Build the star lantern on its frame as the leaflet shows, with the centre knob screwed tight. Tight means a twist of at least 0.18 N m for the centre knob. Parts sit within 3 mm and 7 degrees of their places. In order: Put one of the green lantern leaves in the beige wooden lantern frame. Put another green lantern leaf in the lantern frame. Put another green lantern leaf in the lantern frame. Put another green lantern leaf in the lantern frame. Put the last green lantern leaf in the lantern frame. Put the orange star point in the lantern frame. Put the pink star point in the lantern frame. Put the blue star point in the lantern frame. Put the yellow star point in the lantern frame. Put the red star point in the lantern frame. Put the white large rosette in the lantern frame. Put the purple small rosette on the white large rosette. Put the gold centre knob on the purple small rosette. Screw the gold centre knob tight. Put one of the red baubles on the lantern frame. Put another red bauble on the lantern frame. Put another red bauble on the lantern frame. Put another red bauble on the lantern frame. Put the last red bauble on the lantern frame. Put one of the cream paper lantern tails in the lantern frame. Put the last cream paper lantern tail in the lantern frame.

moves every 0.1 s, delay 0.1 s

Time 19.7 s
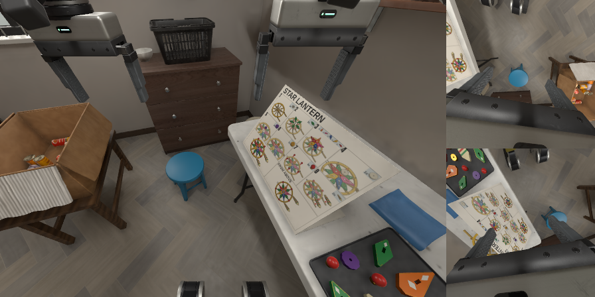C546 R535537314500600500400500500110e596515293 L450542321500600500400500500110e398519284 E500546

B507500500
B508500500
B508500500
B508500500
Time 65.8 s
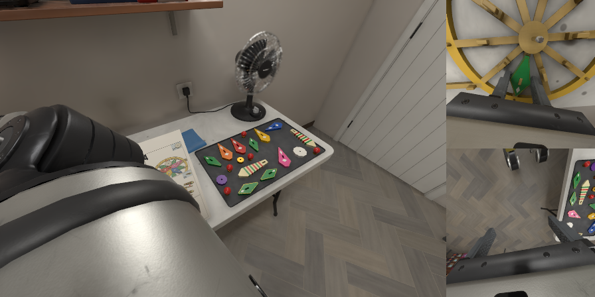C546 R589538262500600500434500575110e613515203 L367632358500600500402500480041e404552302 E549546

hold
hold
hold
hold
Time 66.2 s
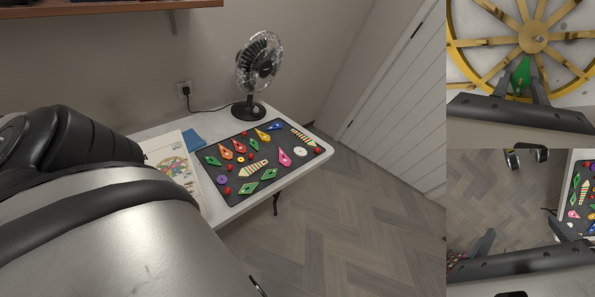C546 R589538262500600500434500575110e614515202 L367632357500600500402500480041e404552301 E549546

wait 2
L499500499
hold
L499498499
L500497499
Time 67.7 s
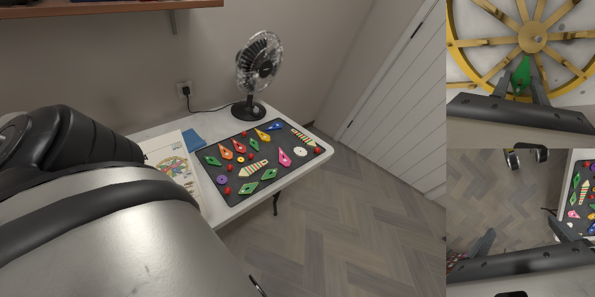C546 R589538262500600500434500575110e614515202 L367631357500600500402500479041e403551300 E549546

L501503500
L501503500
L500503499
L500500500
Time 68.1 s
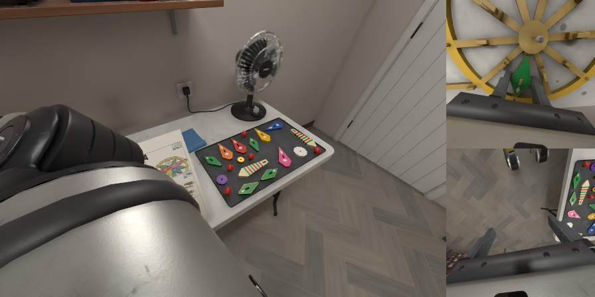C546 R589538262500600500434500575110e614515202 L367632357500600500402500479041e403552300 E549546

hold
hold
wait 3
L500500500500500500514
L500500500500500500511
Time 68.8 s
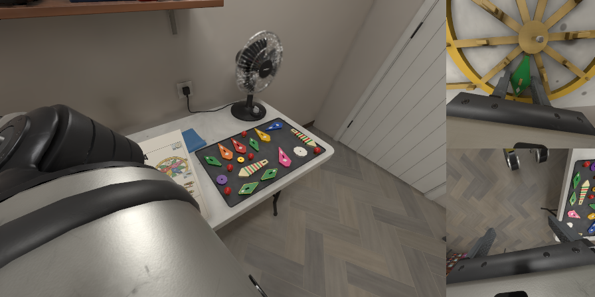C546 R589538262500600500434500575110e614515202 L367632357500600500402500479041e404551300 E549546

hold
hold
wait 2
L500498499
L501493499
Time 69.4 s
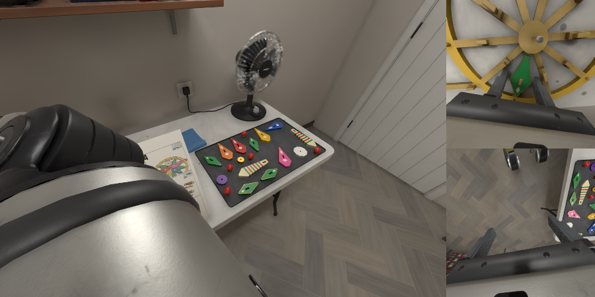C546 R589538262500600500434500575110e614515202 L367631357500600500402500479052e403551300 E549546

L501486499
L501477500
L501471501
L500468501
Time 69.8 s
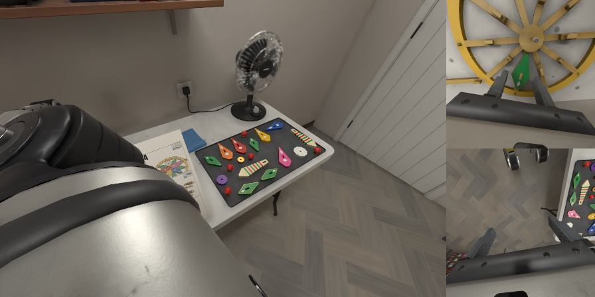C546 R589538262500600500434500575110e614515202 L368621357500600500402500479052e401546297 E549546

L500469501
L500475501
L500483500
L500492500
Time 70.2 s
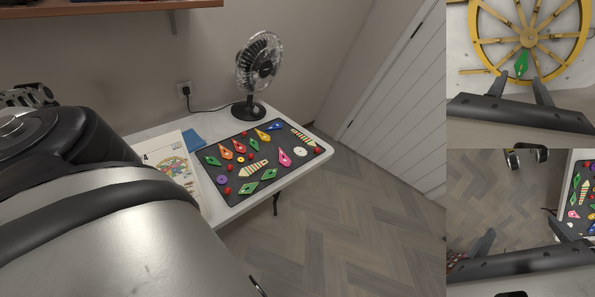C546 R589538262500600500434500575110e614515202 L368611357500600500402500479052e399540294 E549546

hold
hold
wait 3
L499500500
hold
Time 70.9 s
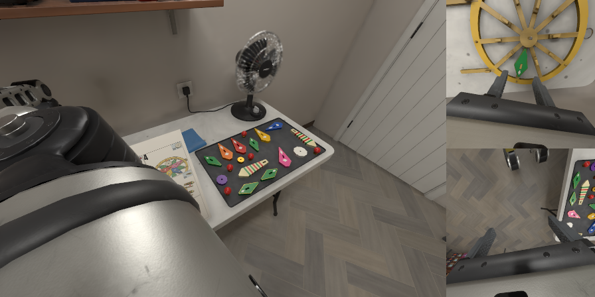C546 R589538262500600500434500575110e614515202 L367611357500600500402500479052e399540294 E549546

hold
L502500500
L509500501
L518499503
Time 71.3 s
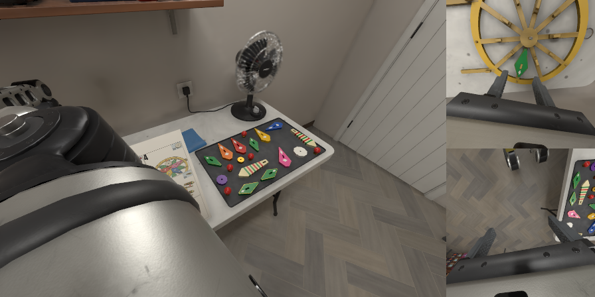C546 R589538262500600500434500575110e614515202 L369611357500600500402500480052e399540294 E549546

L530497506
L539496508
L542498509500499500500
L542501510
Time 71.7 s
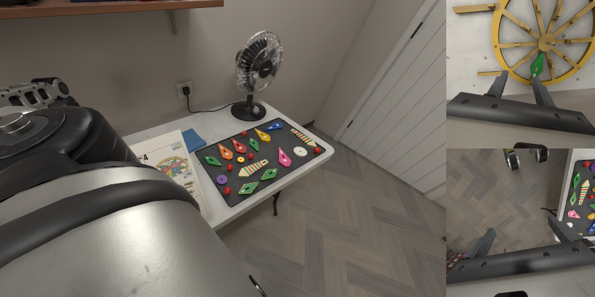C546 R589538262500600500434500575110e614515202 L387610361499600500402499479052e398538292 E549546

L543501511
L543500510
L543499509
L542500508500499499500
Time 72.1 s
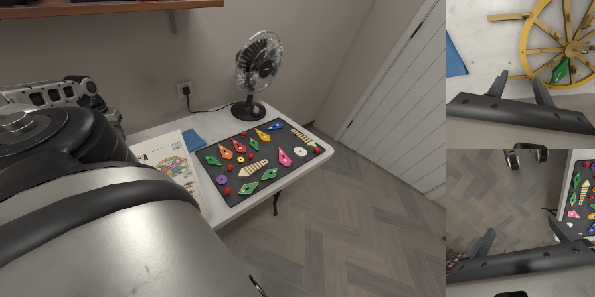C546 R589538262500600500434500575110e614515202 L406610365499600500402499478052e399536295 E549546

L542499508
L542499508e505501513
L543499508500500500500e507502516
L545500507500499500500e508501518
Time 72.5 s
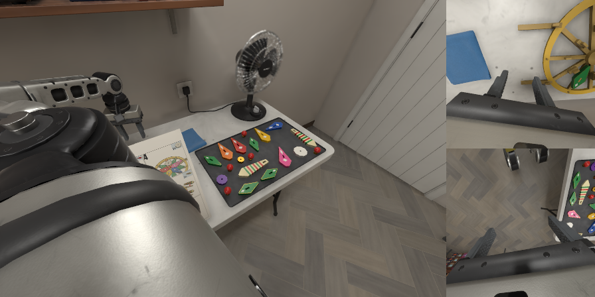C546 R589538262500600500434500575110e614515202 L424610369500600500403500477052e401537301 E549546

L544500507
L543500507
L542499507
L541500506
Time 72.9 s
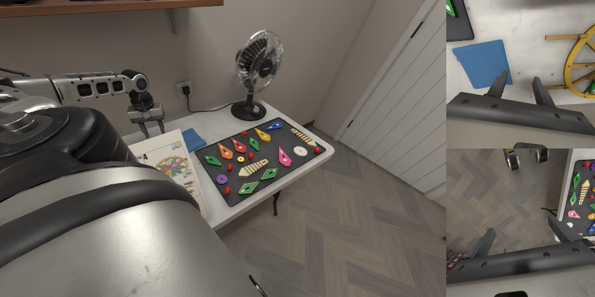C546 R589537262500600500434500575110e614515202 L441609371500600500403500477052e406535311 E549546

L543500505500499500500
L545500504
L544500504
L543500505500499499500
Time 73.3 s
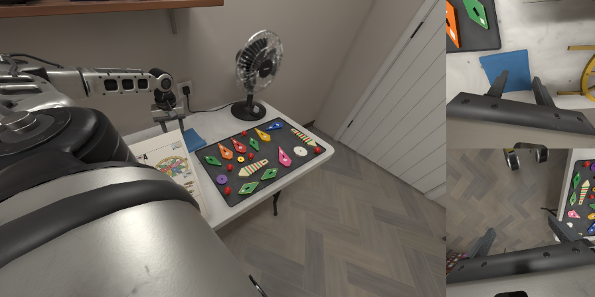C546 R589537262500600500434500575110e614515202 L462609373499600500403499476052e414534322 E549546

L543501504
L544501503
L545501504
L544501505500499500500e531495522
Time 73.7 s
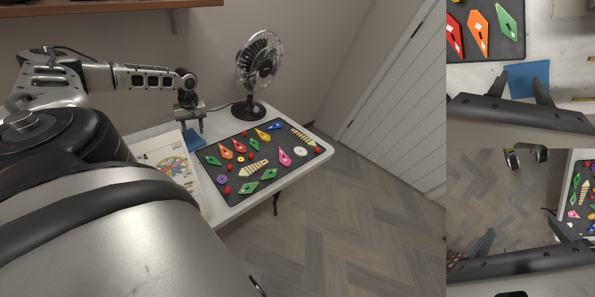C546 R589537262500600500434500575110e614515202 L482610375500600500403500475052e426534332 E549546

L542501505e531495521
L541501503e532496519
L542502503
L543502503501499500500
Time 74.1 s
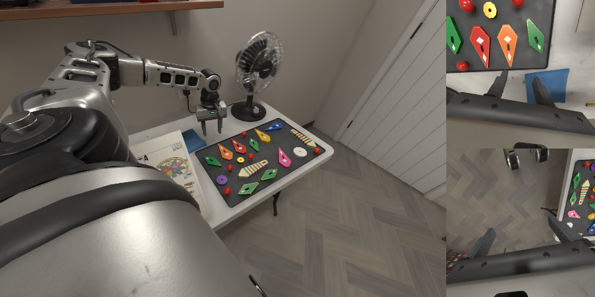C546 R589538262500600500434500575110e614515202 L500611377499600500404499474052e440533340 E549546

L544503503
L544504504
L544504505e543501510
L544504506e545501507
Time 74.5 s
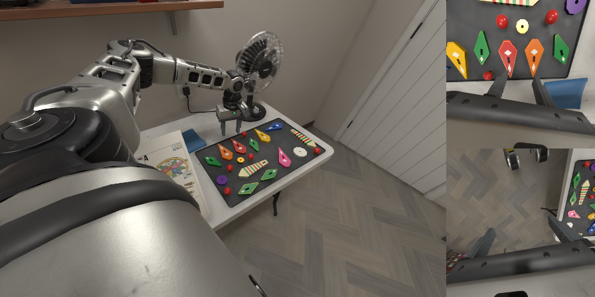C546 R589538262500600500434500575110e614515202 L517613378499600500404499473052e458533345 E549546

L543506506500500499500
L540510505
L537518503
L533523503
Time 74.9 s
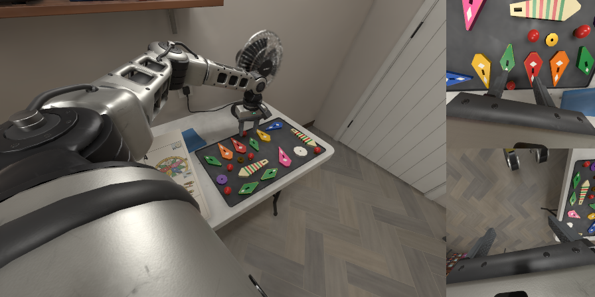C546 R589537262500600500434500575110e614515202 L537618380500600500404500473052e477537346 E549546

L520525502
L506522501
L499513500
L499504500
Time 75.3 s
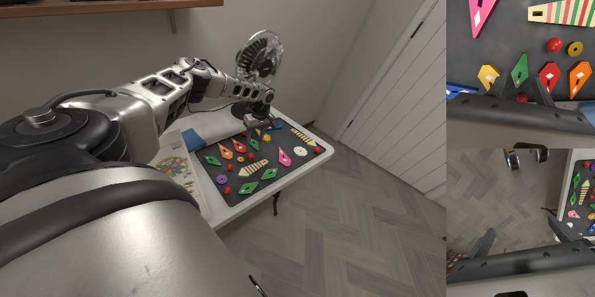C546 R589537262500600500434500575110e614515202 L540625381500600500404500473052e485543344 E549546

hold
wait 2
L500502501
L501505502500499500500
L501506502
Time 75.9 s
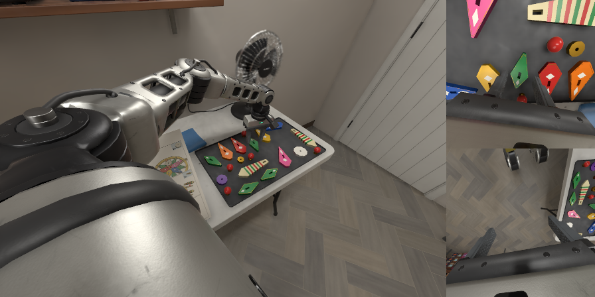C546 R589537262500600500434500575110e614515202 L540626381500600500404500473052e485543343 E549546

L501505502
L501505502
L500506501
L500507500
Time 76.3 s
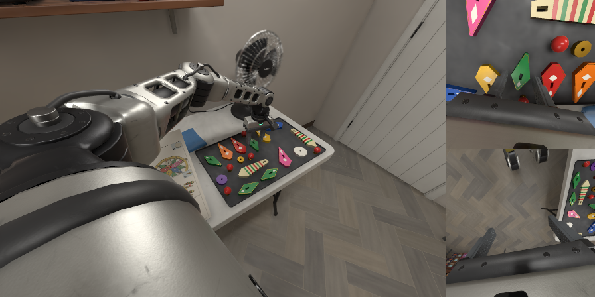C546 R589537262500600500434500575110e614515202 L540629382500600500404500472052e487545343 E549546

L500506500
L501506500
L500506500
L499506500
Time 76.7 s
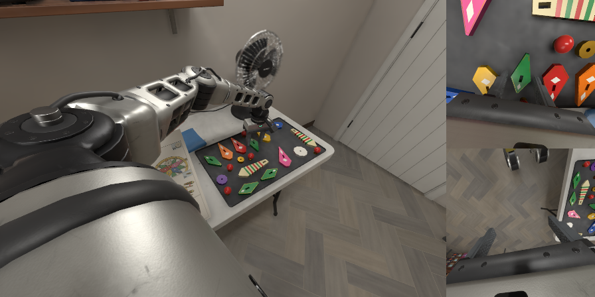C546 R589537262500600500434500575110e614515202 L541631382500600500404500472052e488547342 E549546

hold
hold
hold
hold
L500500500500500500460
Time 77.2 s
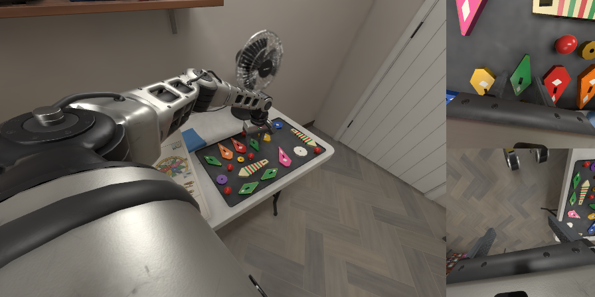C546 R589537262500600500434500575110e614515202 L540633382500600500404500472052e488548342 E549546

L500500500500500500460
L500500500500500500460
hold
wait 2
L500490500
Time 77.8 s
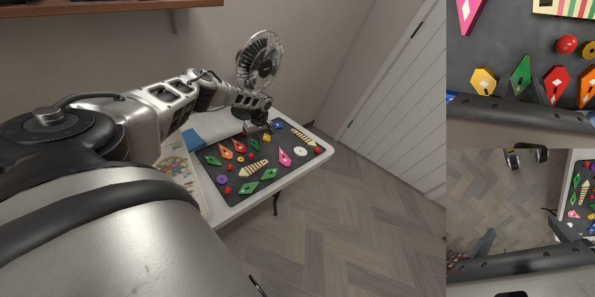C546 R589537262500600500434500575110e614515202 L540633382500600500404500472041e488548342 E549546

L500479500e492483504
L496468501500499499500
L490463500500498500500
L476470499500495500500
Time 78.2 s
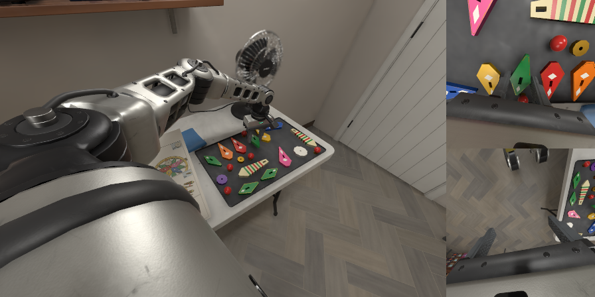C546 R589537262500600500434500575110e614515202 L539622382501600500404501471041e482539345 E549546

L463481496500493500500
L457489496499492500500
L456492497499492500500
L455494497499492500500e458492496
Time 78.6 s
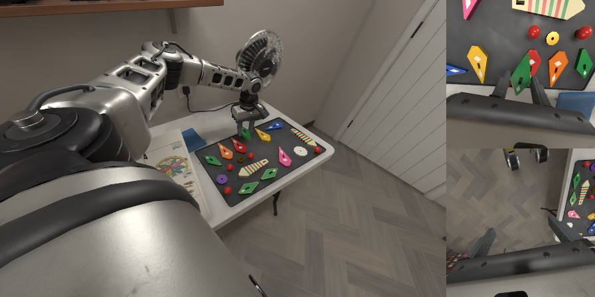C546 R589537262500600500434500575110e614515202 L524614381501600500408501461041e462534346 E549546

L455495496500492500500
L455497494500492501500
L456497494500492501500
L456496496499492500500
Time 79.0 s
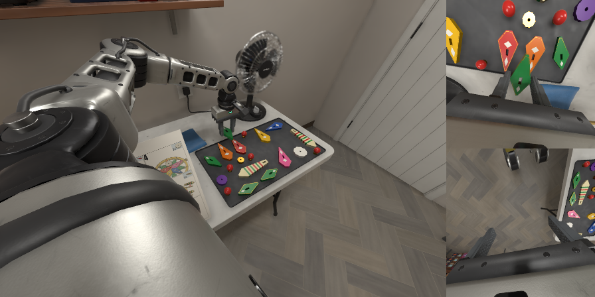C546 R589538262500600500434500575110e614515202 L501612378500600501414501449041e444533341 E549546

L456496497499492500500
L456496496500492500500
L456497495500492500500
L456498494500492500500
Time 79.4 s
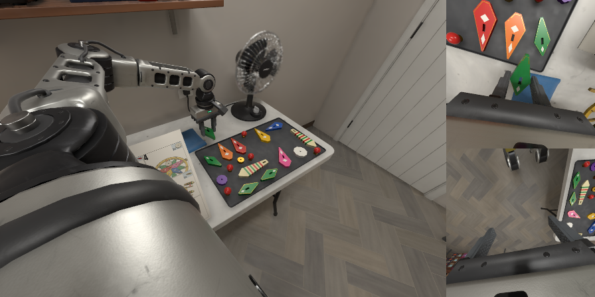C546 R589538262500600500434500575110e614515202 L482611377501600501421501439041e428533333 E549546

L456498494500492501500
L456498494499492501500
L456498494499492500500e475505475
L456499494500492500500e476506474
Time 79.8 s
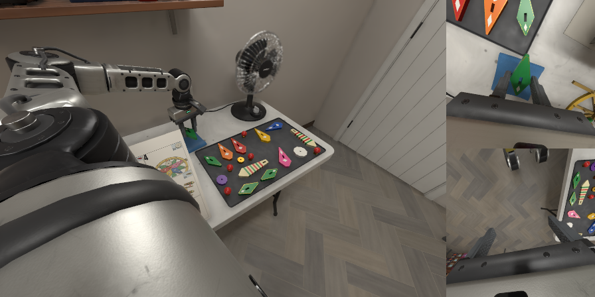C546 R589538262500600500434500575110e614515202 L465610374500600500428500431041e415534323 E549546

L457499494500491500500e478505473
L455499492500491500500
L454500490500491500500
L455500489500491501500
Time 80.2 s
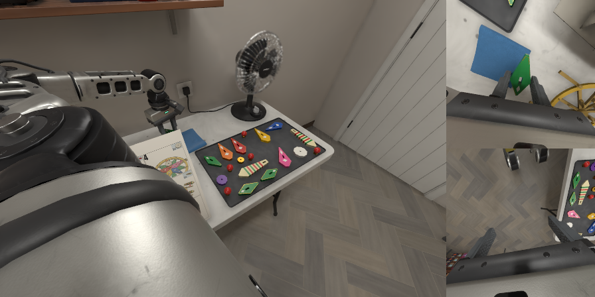C546 R589538262500600500434500575110e614515202 L443609370501600500439501421041e406536310 E549546

L457500489500491501500
L457501488500490500500e488503475
L457500488500490500500e489504475
L457500488500490500500e491502477
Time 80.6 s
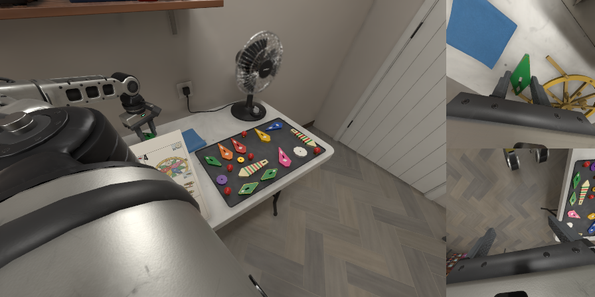C546 R589538262500600500434500575110e614515202 L424610365501600501451501413041e400537299 E549546

L456499487499490500500e492501477
L456500486500490500500
L456501485500490501500
L458500485500490501500
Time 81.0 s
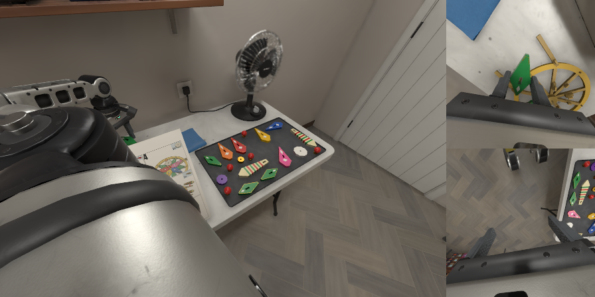C546 R589537262500600500434500575110e614515202 L407609360501600500464501407041e397536289 E549546

L459501484500490500500
L459502484500491500500
L459503484500492500500e498505488
L458503483500492500500e499506488
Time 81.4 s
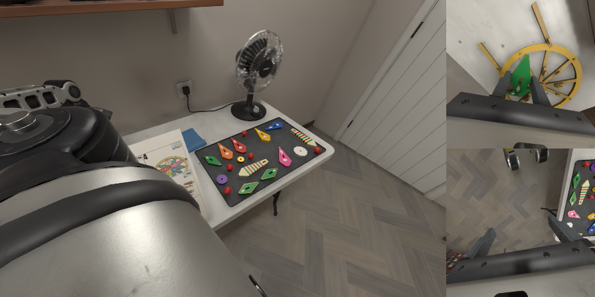C546 R589537262500600500434500575110e614515202 L386610352501600500479501402041e396537283 E549546

L457503482500493500500
L457503482500495501500
L458503484500496501500
L459506485
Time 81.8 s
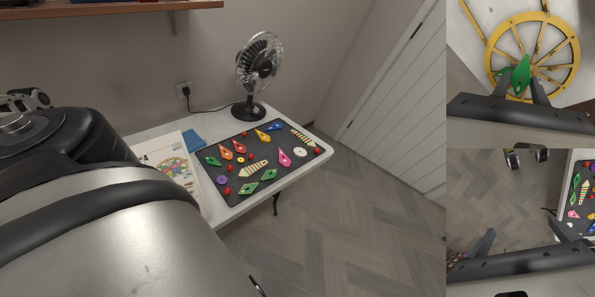C546 R589538262500600500434500575110e614515202 L368612345501600501487501401041e396539281 E549546

L461512486
L467523489
L476532493500499501500
L487531497
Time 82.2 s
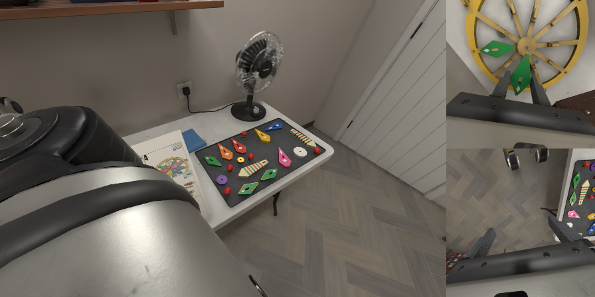C546 R589538262500600500434500575110e614515202 L353621340501600500488501401041e398546287 E549546

L496523499
L500512500
L500504500
hold
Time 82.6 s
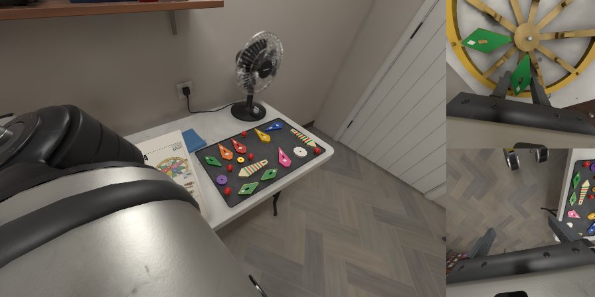C546 R589538262500600500434500575110e614515202 L352628339500600500489500401041e400550289 E549546

hold
L500500502
L499501503
L499501504
L499500504500501500500
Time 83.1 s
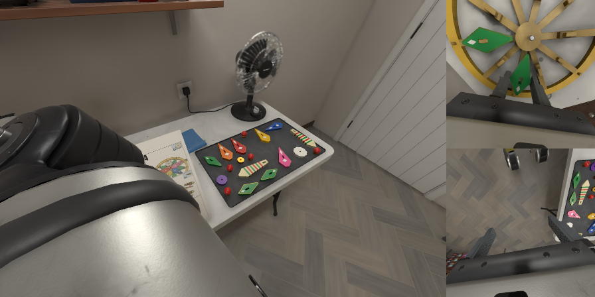C546 R589538262500600500434500575110e614515202 L352628340500600500489500401041e400551291 E549546

L499500503
hold
L500501501
hold
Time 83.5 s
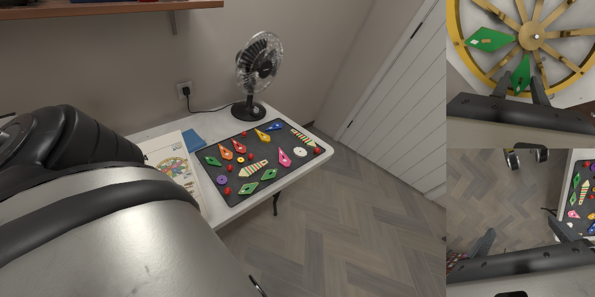C546 R589538262500600500434500575110e614515202 L352628341500600500488500401041e401551293 E549546

hold
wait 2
Le499493505
Le498488506
Le498484509
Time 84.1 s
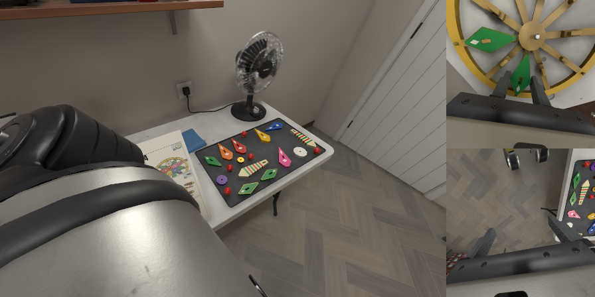C546 R589538262500600500434500575110e614515202 L352628341500600500488500401041e401550294 E549546

Le499488508
L500500501500500499500e501488508
L500500500e500484511
Le500490507
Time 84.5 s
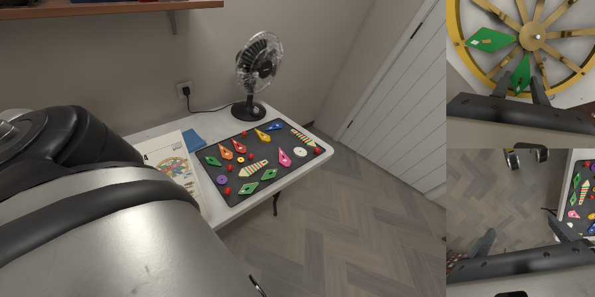C546 R589538262500600500434500575110e614515202 L351627341500600500488500401041e400544297 E549546

hold
hold
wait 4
L500500499
Le500502496
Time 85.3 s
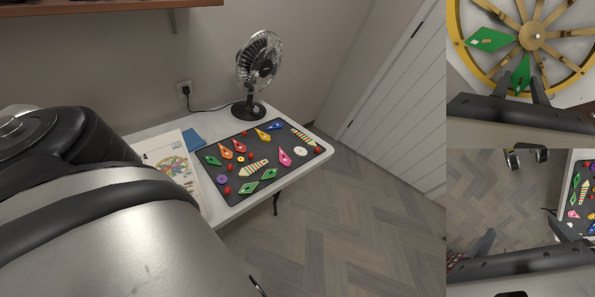C546 R589537262500600500434500575110e614515202 L352627341501600500488500401041e400543297 E549546

hold
hold
hold
hold
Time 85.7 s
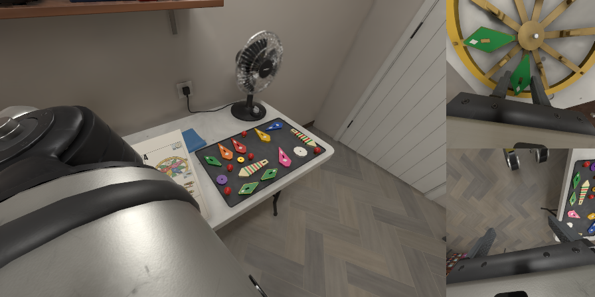C546 R589538262500600500434500575110e614515202 L352628341501600500488500401041e400544297 E549546

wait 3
L501501500500499500500
L501503500
L500504500e501507498
L500505500e501509498
